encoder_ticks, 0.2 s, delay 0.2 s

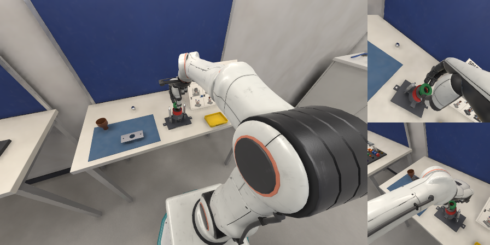R joints 1 -7 109 -7 47 -22, 599 31 156, 0 -1 -100, 99 10 0, 38, tips 21 36 177, 33 95 178, 9 96 178, -15 61 79, -31 60 72. Torso joints 364. Camera 19 136 592, 68 -17 -72, -25 -97 0
2054,1973,3292,1973,2582,1798,38,21,36,177,33,95,178,9,96,178,-15,61,79,-31,60,72,364

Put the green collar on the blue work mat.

2054,1971,3282,1968,2597,1795,24,23,55,172,32,87,176,9,86,175,-15,62,79,-31,60,72,364
